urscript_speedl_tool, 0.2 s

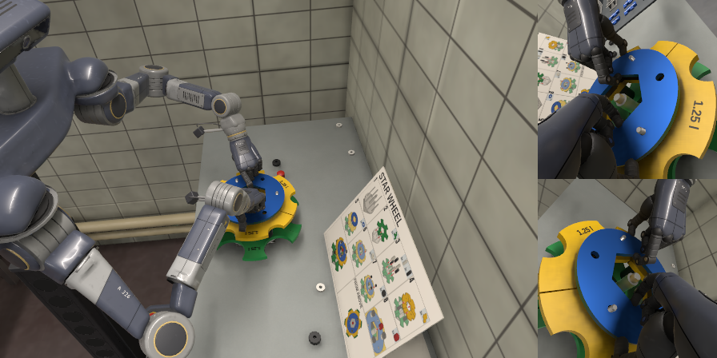R -119 829 710, 7 100 0, 22 -1 97, 27, tips 17 19 108, 17 77 108, 6 45 63, -10 43 56, -22 42 51. L -129 829 860, 7 100 3, -35 0 94, 27, tips 14 -19 108, 16 -77 108, 6 -45 63, -10 -43 56, -22 -42 51. Base. Camera 974, -5 69 72, 100 7 0

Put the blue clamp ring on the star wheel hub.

speedl(in_tool([-0.001, -0.002, 0.040, 0.00, 0.00, 0.00]), a=5) # right
rq_move(223) # right
set_thumb([0.000, 0.000, 0.000]) # right
set_index([0.000, 0.000, 0.000]) # right
set_middle([0.000, 0.000, 0.000]) # right
set_ring([0.000, 0.000, 0.000]) # right
set_little([0.000, 0.000, 0.000]) # right
speedl(in_tool([0.003, 0.000, 0.041, 0.00, 0.00, 0.00]), a=5) # left
rq_move(223) # left
set_thumb([0.000, 0.000, 0.000]) # left
set_index([0.000, 0.000, 0.000]) # left
set_middle([0.000, 0.000, 0.000]) # left
set_ring([0.000, 0.000, 0.000]) # left
set_little([0.000, 0.000, 0.000]) # left
set_base([0.000, 0.000, 0.00])
